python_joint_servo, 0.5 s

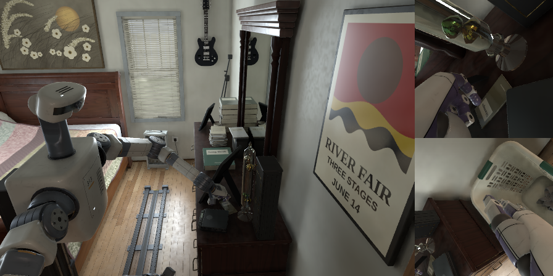R joints 21 82 -52 137 -143 24 -22, 422 -169 1130, 30 94 -17, 57 -32 -76, 30, tips 55 104 74, 27 143 97, 4 153 102, -18 145 98, -40 123 85. L joints 57 48 -81 90 25 -73 65, 597 343 964, -9 31 -95, -96 -27 1, 37, tips 15 -11 114, 15 -82 113, 7 -43 74, -10 -41 66, -21 -39 59. Torso joints 880. Base. Camera 450 -763 1852, 8 91 -41, 100 -9 -1
right.servo_j([0.359, 1.427, -0.903, 2.386, -2.487, 0.425, -0.390])
right.gripper.move(0.030)
right.move_thumb(0.055, 0.104, 0.074)
right.move_index(0.027, 0.143, 0.097)
right.move_middle(0.004, 0.153, 0.102)
right.move_ring(-0.018, 0.145, 0.098)
right.move_little(-0.040, 0.123, 0.085)
left.servo_j([0.989, 0.834, -1.412, 1.563, 0.441, -1.275, 1.129])
left.gripper.move(0.037)
left.move_thumb(0.015, -0.011, 0.114)
left.move_index(0.015, -0.082, 0.113)
left.move_middle(0.007, -0.043, 0.074)
left.move_ring(-0.010, -0.041, 0.066)
left.move_little(-0.021, -0.039, 0.059)
torso.move(0.880)
base.move(0.000, 0.000, 0.000)

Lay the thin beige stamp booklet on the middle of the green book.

right.servo_j([0.358, 1.427, -0.904, 2.385, -2.488, 0.423, -0.390])
right.move_thumb(0.056, 0.104, 0.074)
right.move_ring(-0.018, 0.144, 0.098)
right.move_little(-0.039, 0.123, 0.085)
left.servo_j([1.012, 0.750, -1.423, 1.281, 0.475, -1.097, 1.033])
left.move_thumb(0.015, -0.011, 0.113)
left.move_index(0.015, -0.083, 0.113)
left.move_ring(-0.010, -0.040, 0.066)
left.move_little(-0.020, -0.040, 0.060)
